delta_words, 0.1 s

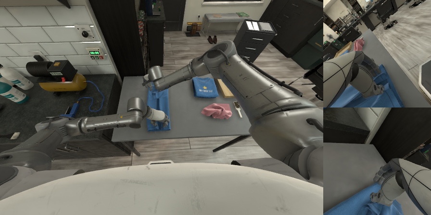R -99 628 585, 3 100 0, -54 1 84, 33, tips 15 26 134, 25 75 135, 7 75 135, -11 75 131. L -10 640 277, 3 100 0, -100 3 -6, 32, tips 15 -26 134, 25 -75 135, 6 -75 135, -11 -76 131. Base. Camera 684, 0 84 54, 100 0 0

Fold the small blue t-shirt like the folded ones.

R right 4 up 24 near 7 ccw 1 tipleft 1 close 1t500499500i500501500m500500499r500500499 L left 4 up 14 tipnear 1 ccw 1 tipleft 1t500500500i500500500m500499499r500500500 B500500500
